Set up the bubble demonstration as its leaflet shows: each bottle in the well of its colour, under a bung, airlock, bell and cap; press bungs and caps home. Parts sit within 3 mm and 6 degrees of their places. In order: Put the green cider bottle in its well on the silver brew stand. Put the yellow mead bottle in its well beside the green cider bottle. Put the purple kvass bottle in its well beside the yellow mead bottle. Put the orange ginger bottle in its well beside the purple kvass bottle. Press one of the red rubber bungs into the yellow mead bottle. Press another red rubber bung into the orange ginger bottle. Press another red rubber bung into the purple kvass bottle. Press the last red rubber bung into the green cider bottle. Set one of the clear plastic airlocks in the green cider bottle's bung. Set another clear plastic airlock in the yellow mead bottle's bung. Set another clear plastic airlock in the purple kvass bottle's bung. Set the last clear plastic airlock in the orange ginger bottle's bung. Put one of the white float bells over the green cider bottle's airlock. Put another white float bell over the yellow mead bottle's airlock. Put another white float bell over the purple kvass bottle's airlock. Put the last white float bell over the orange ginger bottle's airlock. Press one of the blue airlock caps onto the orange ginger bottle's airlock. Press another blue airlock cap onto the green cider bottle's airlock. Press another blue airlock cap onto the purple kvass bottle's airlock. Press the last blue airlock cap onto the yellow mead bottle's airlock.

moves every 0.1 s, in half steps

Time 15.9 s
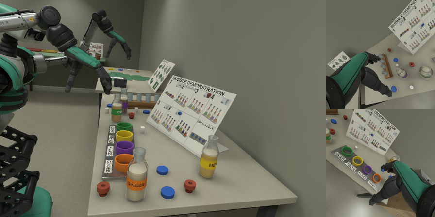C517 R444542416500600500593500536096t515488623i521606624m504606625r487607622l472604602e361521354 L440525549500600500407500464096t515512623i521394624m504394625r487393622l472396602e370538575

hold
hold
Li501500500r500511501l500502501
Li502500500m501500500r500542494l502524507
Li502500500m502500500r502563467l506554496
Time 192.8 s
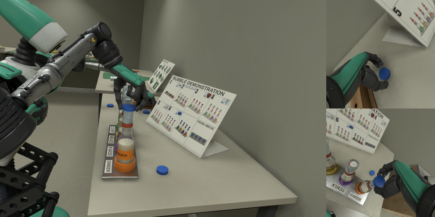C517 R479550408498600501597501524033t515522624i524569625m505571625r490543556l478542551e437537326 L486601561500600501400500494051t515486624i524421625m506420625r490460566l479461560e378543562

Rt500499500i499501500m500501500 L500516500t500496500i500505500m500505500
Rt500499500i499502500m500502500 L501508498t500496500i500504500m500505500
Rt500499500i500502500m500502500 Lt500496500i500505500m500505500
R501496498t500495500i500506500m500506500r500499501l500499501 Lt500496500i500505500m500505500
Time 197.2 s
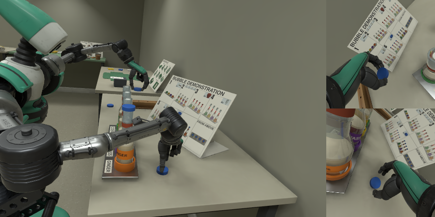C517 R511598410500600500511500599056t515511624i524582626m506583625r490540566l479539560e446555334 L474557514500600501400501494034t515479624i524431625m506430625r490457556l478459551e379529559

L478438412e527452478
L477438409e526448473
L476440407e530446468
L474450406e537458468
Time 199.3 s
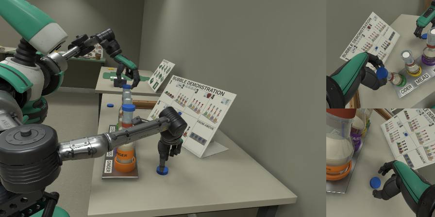C517 R511597409500600500511500599056t515511624i524582626m506583625r490540566l479539560e446555334 L465550481501600499400501494032t515478624i524432625m504430624r490457556l478459551e392517550

Lt504461485m501518494
hold
L499520502
R502500501 L500508500
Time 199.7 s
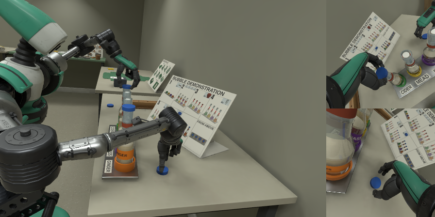C517 R511598409500600500511500599056t515511624i524582626m506583625r490540566l479539560e446555334 L465550481501600499400501494032t515478624i524432625m505430624r490457556l478459551e392517550

L500496500
L500492500
L500490500
hold
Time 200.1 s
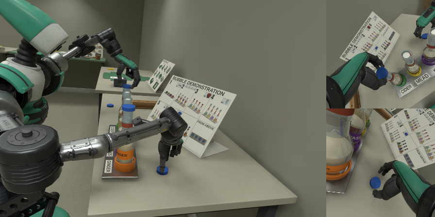C517 R511598410500600500511500599056t515511624i524582626m506583625r490540566l479539560e446555334 L466549481500600499400500494032t515477624i525432625m505429625r490457556l478459551e393516549

Lm500520492
hold
hold
R500512500 L500504500t504465487i497516495m500518493e496496501
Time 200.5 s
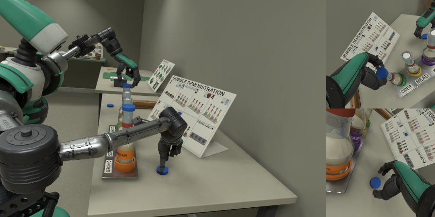C517 R511598410500600500511500599056t515511624i524582626m506583625r490540566l479539560e446555334 L466549481500600499400500494032t515477624i525432625m505429625r490457556l478459551e393516549

R501524503t500503500i500497500m500498500 L500508500t503474493i498512497m500513496
R501528503t500505500i500495500m500495500 L500508500t501491498i499504499m500505499
R502524501t500505500i500495500e500500500 L500506500t500501500i500499500m500499500
R500514500t500504500i500495500m500495500 Li500499500
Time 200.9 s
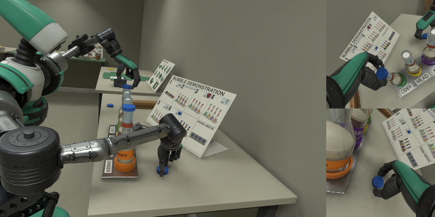C517 R512603410500600500511500599046t515516624i524577626m506578625r490540566l479539560e447556334 L466550481500600499400500494036t515480624i525431625m505429625r490457556l478459551e392516549

R500506500t500504500i500495500m500496500 Lt500501500i500498500m500498500
Rt500504500i500494500m500496500 Lt500501500i500498500m500498500
Rt500504500i500494500m500496500 L499496502t500505500i500495500m500494500r500501501l500501501
Rt500504500i500494500m500496500 L495470507t500510500i500489500m501489500r500503503l500501504
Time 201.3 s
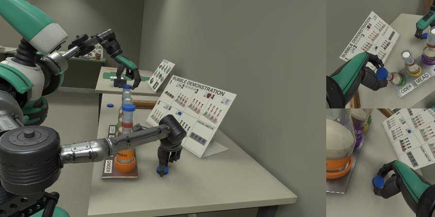C517 R512603410500600500511500599038t515519625i524572626m506573625r490540566l479539560e447556334 L466550481500600499400500494041t515482624i525428625m505425625r490458556l478459551e392516549

Rt500499500i500499500m500496501 L490446518t500508500i499490500m501492500r500502506l500501503
Rm500496501 L475460548t500504500l501501506
Rt501507499i499495499m500499499 L462496578l501501504e435536541
Rt501519496i499490497m500495497r500500497l500500498 L460530596t500499500r500500502l501501504e420556548
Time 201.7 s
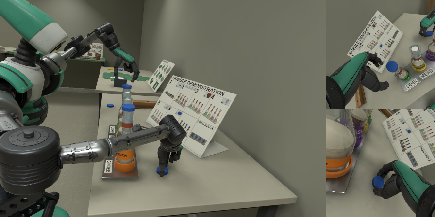C517 R512603410500600500511500599036t515519624i524570626m506571625r490540566l479539560e447556334 L460544492500600499400500494057t515490624i524418625m506417625r490460562l478461558e385519554

Rt502522495i499489497m500494497l501500497 L464546597r500500502
R500492500m500493498r500500497 L464556596r500500502
R501480498i498489498r500500497l501501497 L463554593502500501500r500500502
R500466500m500492498r500500497 L461554592r500500502
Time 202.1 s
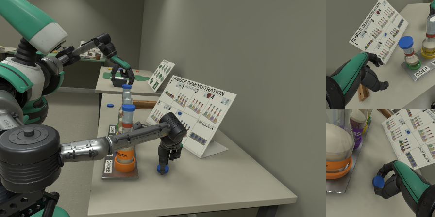C517 R512601410500600500511500599034t515521624i524570626m506571625r490540562l479539556e447555334 L453555512500600499400500494056t515489624i524418625m506417625r490460565l479461560e368534561

R499462502t502520495i498488497r500500497l500500498 L459554592502500501500
R499472502r500500497l500500498 L456556590
L454556590
Rr500501497l500501498 L456556589e421570479
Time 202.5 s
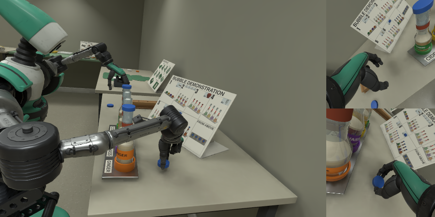C517 R512597410500600500511500599034t515521624i524569626m507571625r490540559l479540553e447554334 L444567531500600499400500494056t515489624i524418625m506417625r490460566l479461560e350549561

L460556590502500501500
L459556592
Rm499492497r499501499l500501499 L459556594
L459556594e450544468
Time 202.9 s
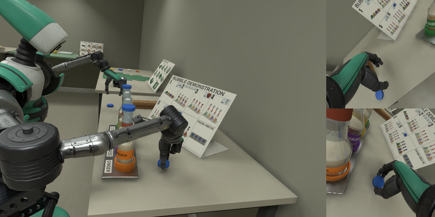C517 R512597410500600500511500599034t515521624i524569626m506571625r490541557l479541552e447554334 L438577548500600499400500494056t515489624i524418625m506417625r490460566l479461560e336561556

L459558592
Rr500502499 L461562588
L463566582502500501500
L471566566e476520479
